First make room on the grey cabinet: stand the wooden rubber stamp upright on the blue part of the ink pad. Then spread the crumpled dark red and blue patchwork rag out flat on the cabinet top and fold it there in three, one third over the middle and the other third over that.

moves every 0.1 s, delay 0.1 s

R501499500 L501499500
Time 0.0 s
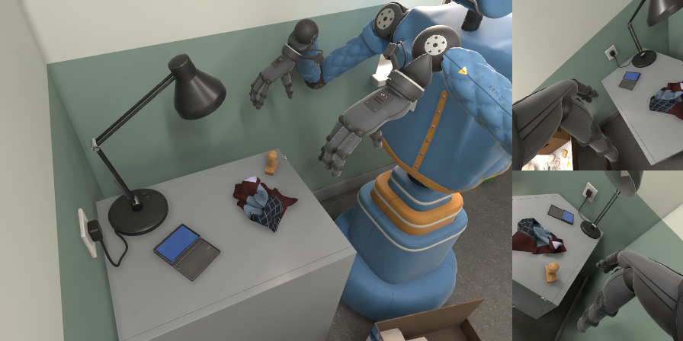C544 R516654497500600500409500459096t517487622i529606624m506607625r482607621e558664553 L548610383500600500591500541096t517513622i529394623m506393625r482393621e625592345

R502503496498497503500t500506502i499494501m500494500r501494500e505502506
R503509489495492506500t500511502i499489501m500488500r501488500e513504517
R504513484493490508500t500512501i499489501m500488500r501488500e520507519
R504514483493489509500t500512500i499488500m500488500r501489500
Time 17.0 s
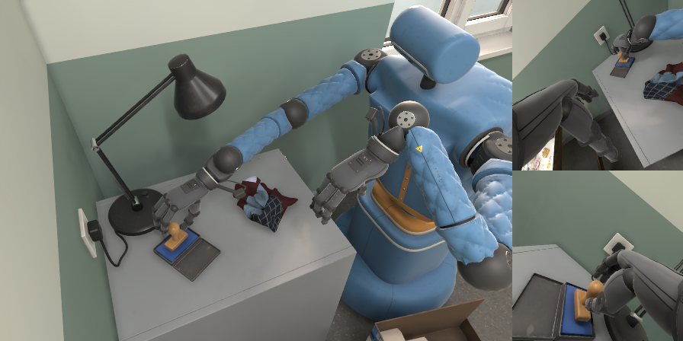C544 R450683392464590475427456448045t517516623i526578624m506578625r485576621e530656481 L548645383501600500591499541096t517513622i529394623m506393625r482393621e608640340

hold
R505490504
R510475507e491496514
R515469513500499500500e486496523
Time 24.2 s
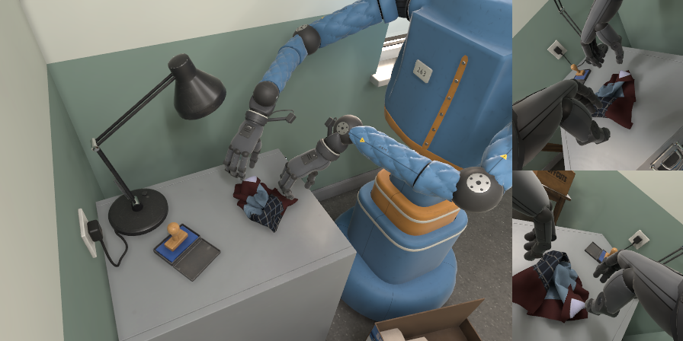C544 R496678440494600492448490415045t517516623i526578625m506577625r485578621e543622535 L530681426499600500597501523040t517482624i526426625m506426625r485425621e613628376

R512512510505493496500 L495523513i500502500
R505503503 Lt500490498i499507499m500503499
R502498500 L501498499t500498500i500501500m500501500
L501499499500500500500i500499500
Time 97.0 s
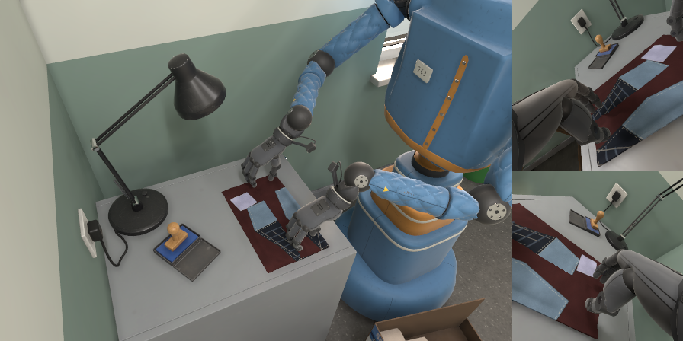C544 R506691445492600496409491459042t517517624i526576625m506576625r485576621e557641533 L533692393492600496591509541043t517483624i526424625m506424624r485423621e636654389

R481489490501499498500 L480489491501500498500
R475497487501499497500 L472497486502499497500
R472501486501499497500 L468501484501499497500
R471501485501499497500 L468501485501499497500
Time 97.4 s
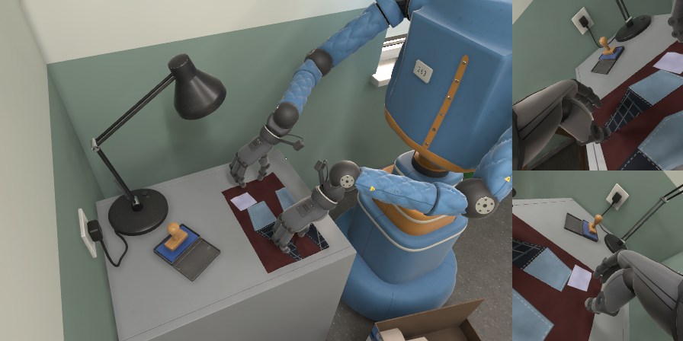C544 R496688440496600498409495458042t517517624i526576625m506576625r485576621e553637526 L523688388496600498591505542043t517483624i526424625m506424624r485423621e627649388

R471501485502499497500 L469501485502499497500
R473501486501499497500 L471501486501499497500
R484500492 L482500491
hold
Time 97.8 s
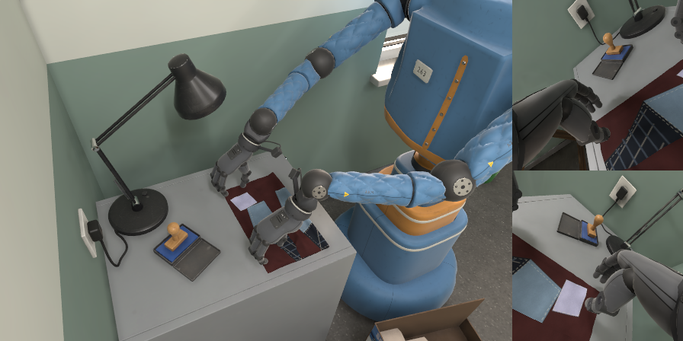C544 R484690433501600500410501456042t517517624i526576625m506576625r485576621e551629509 L509690382501600500590499543043t517483624i526424625m506424624r485423621e611638392

hold
hold
R501499500
hold
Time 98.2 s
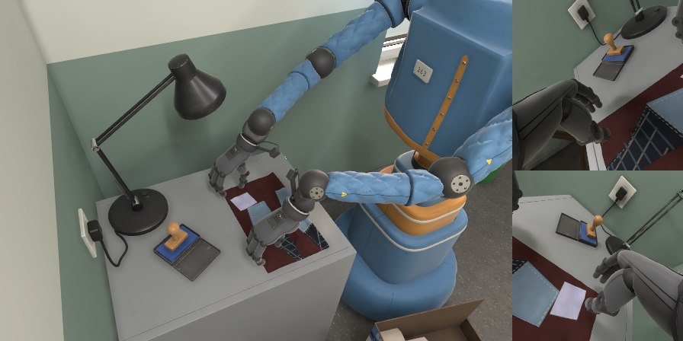C544 R484690434501600500410501456042t517517624i526576625m506576625r485576621e551628508 L509689382501600500590499543043t517483624i526424625m506424624r485423621e609636392

L502499500
hold
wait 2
R502511501 L501511501
R502523501 L501523501
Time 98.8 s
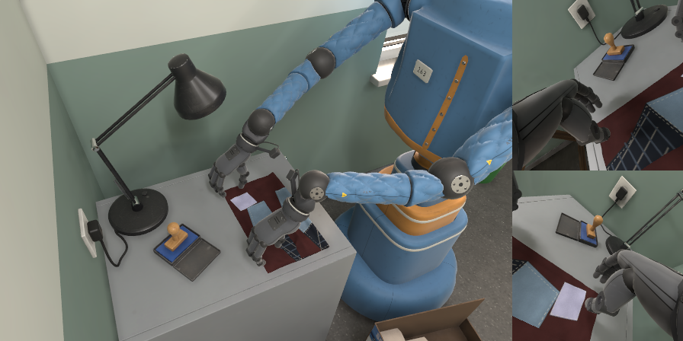C544 R484690433501600500410501456042t517517624i526576625m506576625r485576621e551628507 L509690382501600500590499543043t517483624i526424625m506424624r485423621e610636392

R502524501 L502523500
R501515501 L501515500
R501506501 L501507501
Rt500504500i500497500m500497500r500498500 Lt500496500i500503500m500502500r500503500
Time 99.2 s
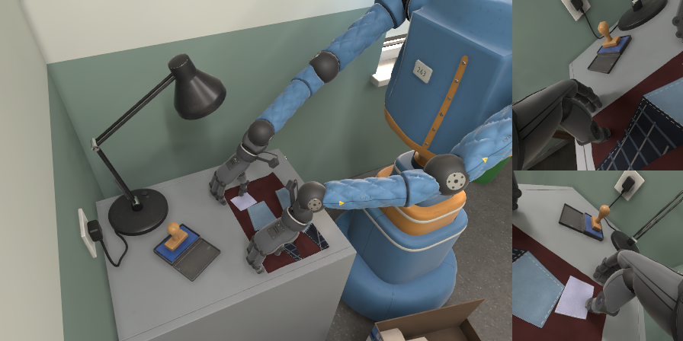C544 R483699433501600500410501456042t517517624i526576625m506576625r485576621e554628502 L509699382501600500590500543043t516483624i526425625m506424624r485423621e608636395

R502503502t500505500i500495500m500495500r500495500 Lt501494500i500505500m500505500r500505500
Rm500495500
R502503502501500500500t500505500i499494500m500495500r500495500 Li500505500m500505500r500505500
Rt501506500i499494500m500495500r500495500 Lt501494500i500505500m500505500r500505500
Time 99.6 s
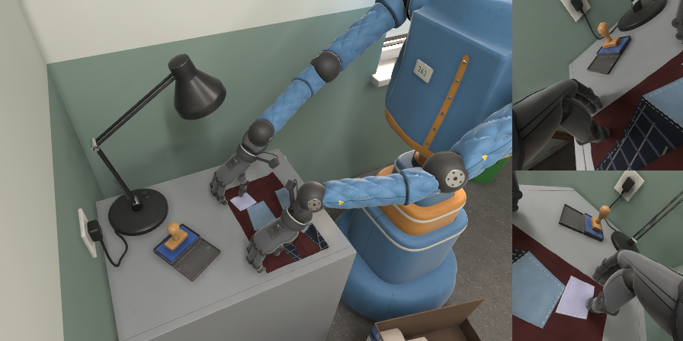C544 R484699433501600500410500456037t516519624i526573625m506572625r485572621e554628501 L509699382500600500590500543038t516482624i526428625m506428624r485427621e607635395

Rm500495500r500495500 Li499505500m500505500r500505500
Rt501506500i499493500m500495500r500495500 Lt501493500i499506500m500505500r500505500
R503503503t500506500i499493500m500495500r500495500 Lt501493499i499506500m500505500r500505500
Rt500506500i499493500m500495500r500495500 Lt501492499i499506499m500505500r500505500
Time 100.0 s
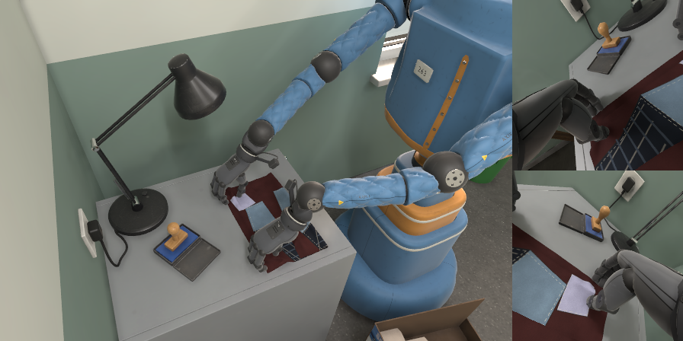C544 R483699433500600500410500456028t517523624i525568625m506566625r486567621e554628501 L508699382501600500590499543030t516479624i525432625m506433624r486433621e607635395

Rt500506500i499492499m500495500r500495500 Lt501492499i499506499m500505500r500505500
Rt500506500i499491499m500495500r500495500 Li499506500m500505500r500505500
Rt500506500i499491499m500495500r500495500 Lt500495500m500505500r500505500
Rt500506500i499494500m500495500r500495500 Li500504500m500505500r500505500
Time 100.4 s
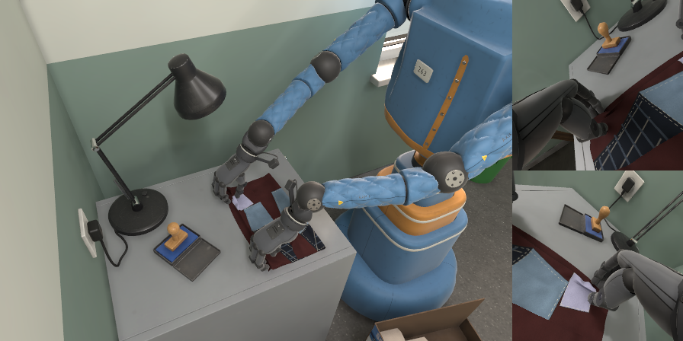C544 R483699433500600500410500456016t517529624i525562625m506561625r486561621e554628501 L508699382500600500590500543019t517473623i525439624m506439624r486438621e607635395

Rt500507500i499494500m500495500r500495500 Lt500496500i499506500m500505500r500505500
Rt500508499i499494500m500495500r500495500 Lt500495500m500505500r500505500
Rt501509499i499493499m500495500r500495500 Lt500494500i499506500m500505500r500505500
Rt501509499m500494500r500495500 Lt500495500i499508499m500505500r500505500
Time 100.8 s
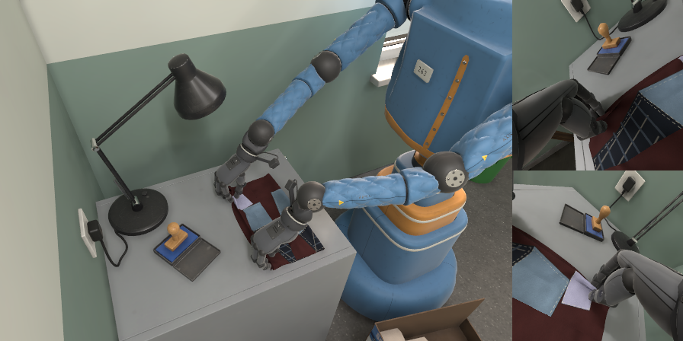C544 R484699433501600500410501456005t516533625i524554625m506555625r487555621e554628501 L508699382500600500590500543009t517469624i524443625m506445625r487444621e607635395

Rt501508499m500495500r500495500 Lt500495500m500505500r500505500
Rt501511497i500494498m500497499r500496500 Lt500495500i499507498m500504500r500504500
Rt503527490i499485494m500493496 Lt500495500m500503500
Rt506539481i498478489m500489493 Lt501493498i500506498m500503499
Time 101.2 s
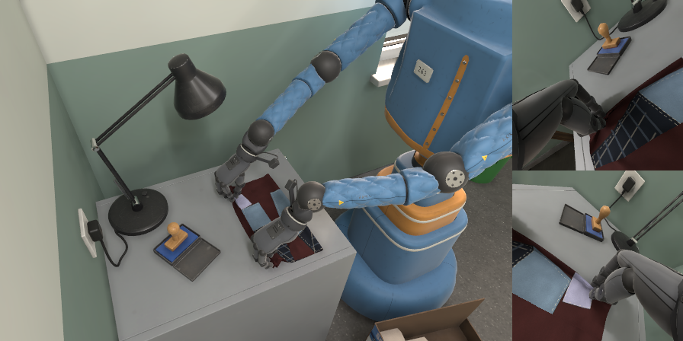C544 R484698433501600500410501456000t516536625i524550625m506550626r487549621e554628501 L508699382500600500590500543000t517464624i524449625m506451625r487451621e607635395

Rt507542477i498475487m500488492 Lt503478491i499514494m500507496
Rm500488493 Lt505465482i498522489m500512493
Rt507541478 Lt506461479i498524487m500513492
Lm500512493
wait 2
Li498523488
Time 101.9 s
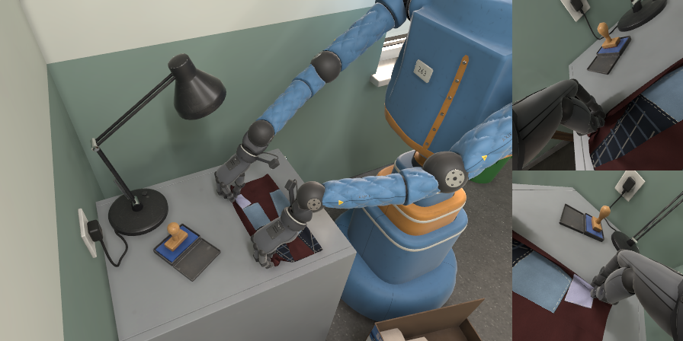C544 R484699433501600500410501456000t515539624i524550625m506550625r487548621e554628501 L508699382500600500590500543000t515461623i524451624m506452625r487452621e607635395

hold
hold
hold
hold
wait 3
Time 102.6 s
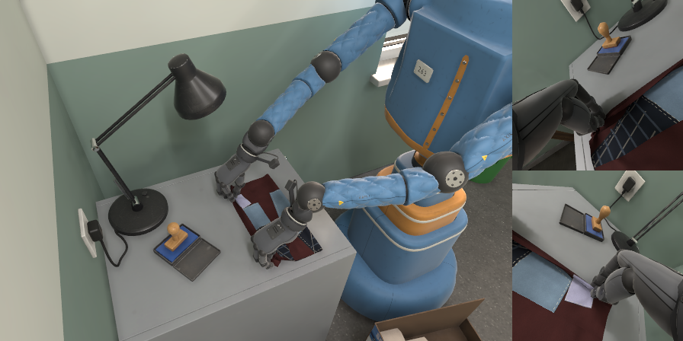C544 R484699433501600500410501456000t515539624i524550625m506550625r487548621e554628501 L508699381500600500590500543000t514460623i524452624m506451625r487452621e607635395

Lt508465481
hold
hold
hold
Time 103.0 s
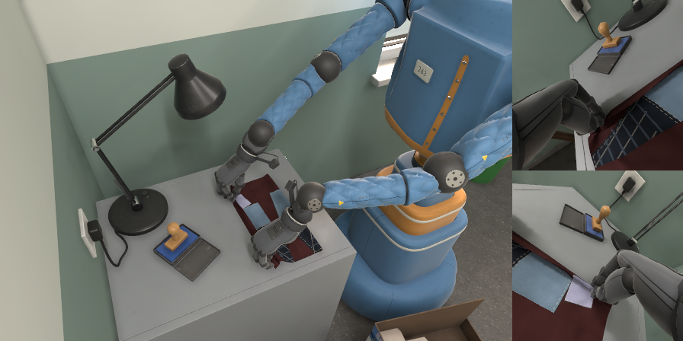C544 R484699433501600500410501456000t515539624i524550625m506550625r487548621e554628501 L508699381500600500590500543000t514460623i523453624m506451625r487452621e607635395

hold
hold
hold
R505493504499501503500 L507493502499500503500t508465481
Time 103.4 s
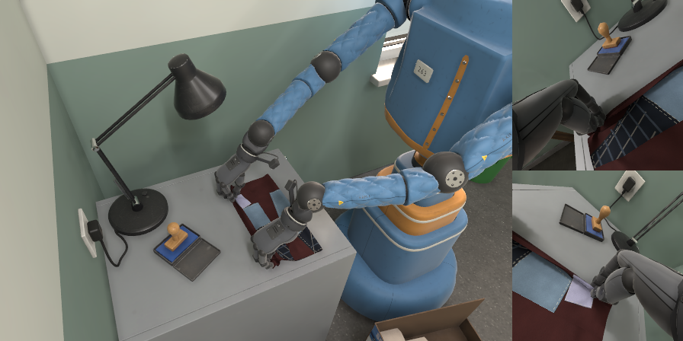C544 R484699433501600500410501456000t515539624i524550625m506550625r487548621e554628501 L508699382500600500590500543000t514459623i523453624m506450625r487452621e607635395

R509483506497501506500e494513536 L511484504498500506500
R515478509495500510500 L516478507496500509500
R521480511495499512500 L521479510495500512500e534524489
R525483512494500513500 L526483511494499513500e538524491
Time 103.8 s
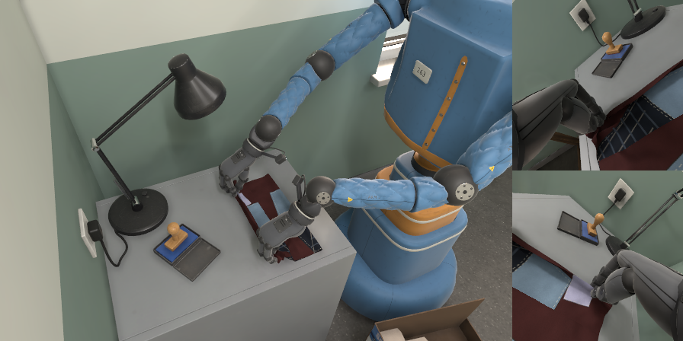C544 R486693435492600496410491457000t515539624i524550625m506550625r487548621e552633515 L512693383492600496590509543000t514459623i523454624m506450626r487452621e617643392

R526484512493500514500 L527486512494500514500m500515492
R519490508495500509500 L519491509496500510500
R507495503 L508495503
R501499500500500501500
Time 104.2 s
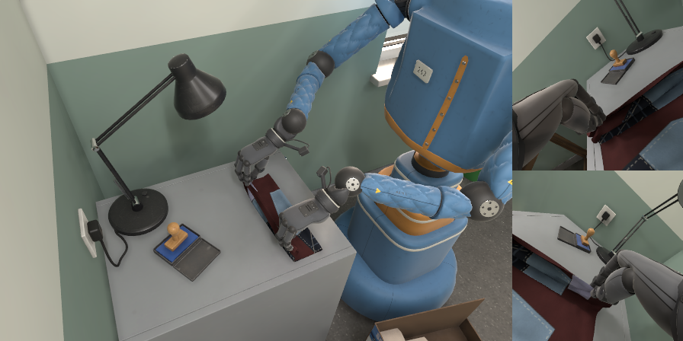C544 R496687439474596487414471458000t515539624i524549625m506550625r487548621e556641530 L521687388474596488586529542000t513457622i523455623m506449626r487452621e632653389

hold
R501499501
hold
L501499501
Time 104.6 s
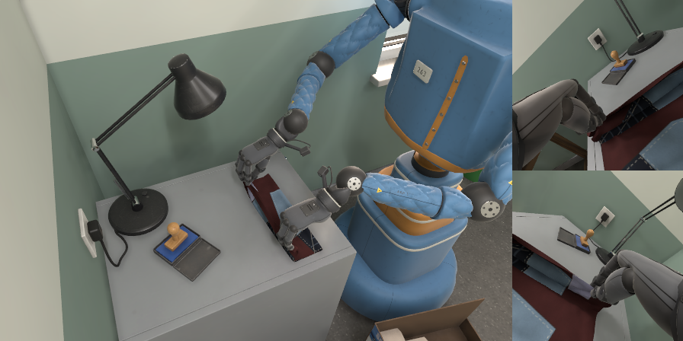C544 R496687439473596487414470458000t515539624i524549625m506550625r487548621e556641530 L521687387473596488586529542000t513457622i523455623m506449626r487452621e633653389

hold
L501499501499500500500
hold
hold
R509502504497501506500 L509502504497500506500
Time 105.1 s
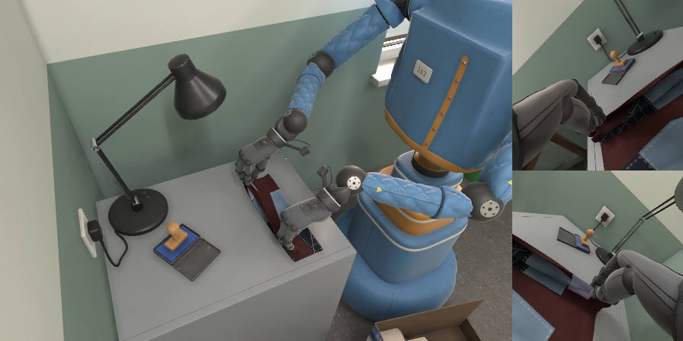C544 R496687439473596487414470458000t515539624i524549625m506550625r487548621e556641530 L521687388474596487586529542000t513457622i523455623m506449626r487452621e633653390

R517506508495502512500 L517506508495500512500
R520508510494502514500 L521508510494500514500
R518507508494501514500 L519507509494500514500
R516510507494500512500 L516510507494500512500
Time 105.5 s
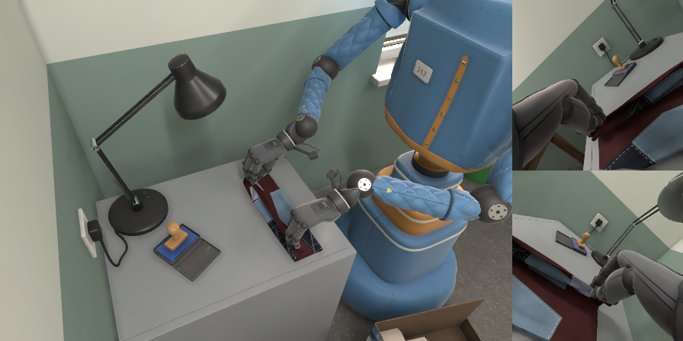C544 R501689442460590482418456463000t514539624i524549625m506550625r487548621e562647535 L526689390461590481581544539000t513457622i523455623m506449626r487452621e642658393

R515512506495500511500e516511506 L514512507495500511500e520509513
R513513506496501510500 L514513506495500510500e516506508
R512512505496500509500 L512511505495500509500e512503504
R508507503497500506500 L508507504497500506500e506501501
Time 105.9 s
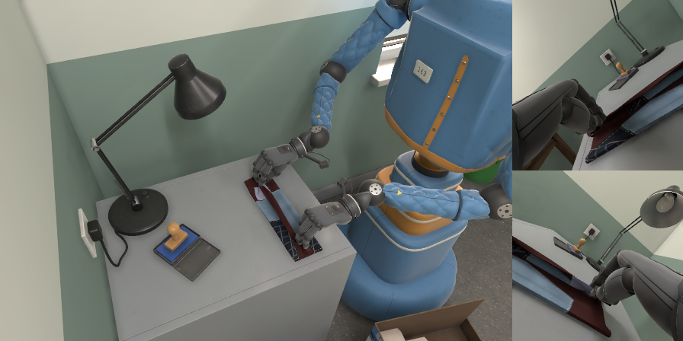C544 R506694444445580476427440467000t514539624i524549624m506550625r487548621e570653539 L532694393446580474572560535000t513457622i523455623m506449626r487452621e652663398

R503501501499500502500 Le501500500
hold
hold
hold
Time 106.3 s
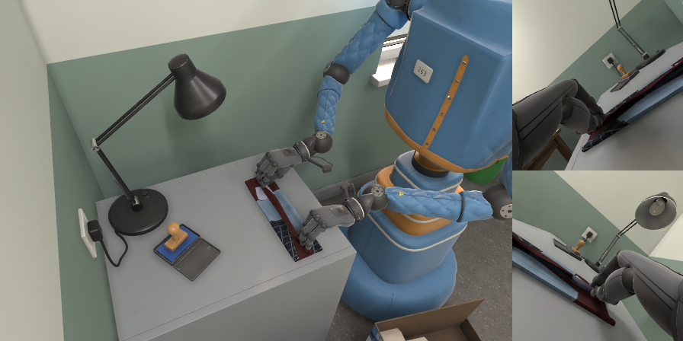C544 R508696445441577474430436469000t514539624i524549624m506550625r487548621e573654539 L534696394442576472569564533000t513457622i523455623m506449626r487452621e654663398

hold
L500498500
L500498499
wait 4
R501498500t507535482i498481490m500491494r500502500 L501498500t508471485i499515492m500512493r500498500
R501497500t504515493i500498498m500504498r499512501 L501497500t505490495i500498499m500498497r499488501
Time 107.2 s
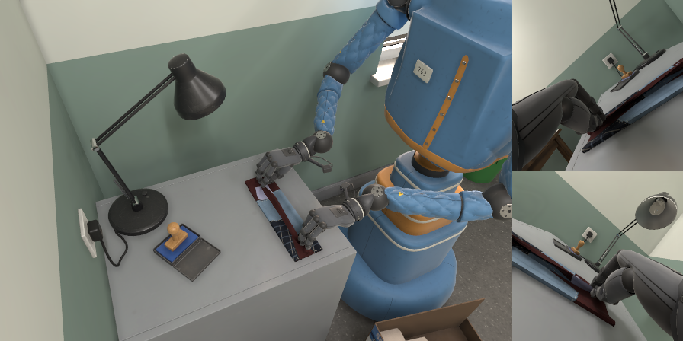C544 R508696445442577474430436468000t514539624i524549624m506550625r487548621e573654539 L533696394442577472569564533000t513457622i523455623m506449626r487452621e654663398

Rt503490499i502518501m500518500r498522501 L501496500t503514501i502479502m500483498r498479501
R500497501t502481500i502522500m500523501r498523500 Lt502525502i502475502m500480499r498474501
R500496500t503476501i502520500m500520501 L500497500t502528502i502477501m500482499r499484499
Rt500485501i501513500m500509500r499508499 Lt501515501i501486500m500490500
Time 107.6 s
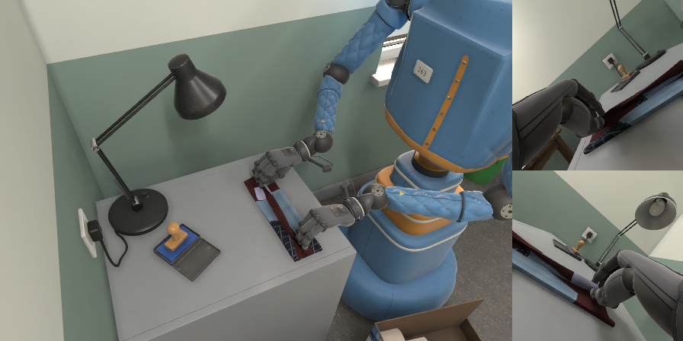C544 R508695445442577474430436469014t517533623i525562625m506565625r486567622e572654539 L533695393442577472569564533013t516466623i525439625m506435624r486433622e654663398

R501497500t500495500 L501496501i501495500
R501497500t499498500i500502500r500501500 L501497501
Rt500498500 L500497500
R500497500 L500497500m500501500
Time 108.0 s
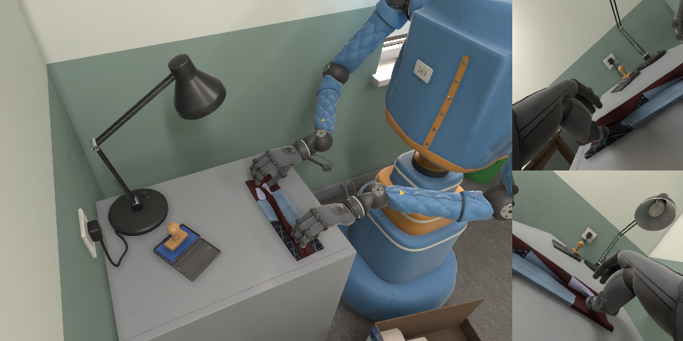C544 R508694445442577474430436468038t517520623i526574625m506574625r485574621e572654540 L533694394442577472569564533039t517481624i526426625m506425624r485426621e654663397

R500496500t500499500 L501497500
Rt500501500 L501497500t500499500
R501497501t500501500 L500497500
R502496501 L501496501
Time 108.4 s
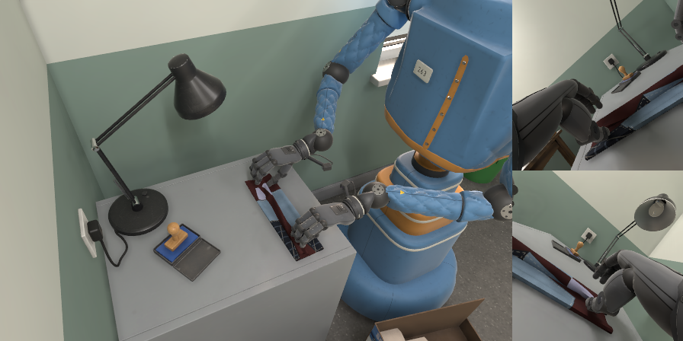C544 R508694445442577474430436468039t517519623i526574625m506574625r485574621e572654540 L533694393442577472569564533039t517481624i526426625m506426624r485426621e654663397

R508496504 L508496504
R515497507 L516497507
R519497509 L520497508
R519496509 L519496508
